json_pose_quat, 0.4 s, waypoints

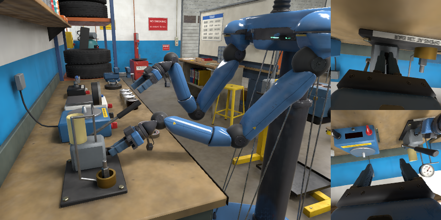R 595 -246 252, 82 11 -56, -14 99 0, 75. L 753 -15 58, 89 2 -45, 0 100 5, 11. Camera 810 776 485, -31 -89 -32, -94 33 0
{"right": {"position": [0.595, -0.246, 0.252], "rotation": [0.468, -0.061, 0.881, 0.030], "gripper": 0.075}, "left": {"position": [0.753, -0.015, 0.058], "rotation": [0.522, 0.014, 0.853, 0.023], "gripper": 0.011}}

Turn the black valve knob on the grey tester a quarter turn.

{"right": {"rotation": [0.463, -0.060, 0.884, 0.032]}, "left": {"position": [0.753, -0.016, 0.059], "rotation": [0.515, 0.086, 0.841, 0.140], "gripper": 0.000}}
